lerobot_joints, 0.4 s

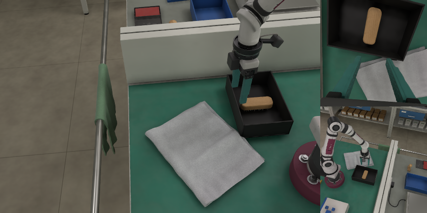R joints 52 16 131 -11 38 -68, 178 -230 108, 0 -1 -100, -12 99 -1, 54. Camera 417 420 782, -2 -68 -74, -100 8 -5
{"j1.pos": 51.9, "j2.pos": 16.1, "j3.pos": 131.1, "j4.pos": -10.6, "j5.pos": 37.7, "j6.pos": -67.7, "grip.pos": 67}

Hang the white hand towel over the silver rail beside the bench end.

{"j1.pos": 34.9, "j2.pos": 21.8, "j3.pos": 122.9, "j4.pos": -10.4, "j5.pos": 40.6, "j6.pos": -68.1, "grip.pos": 67}
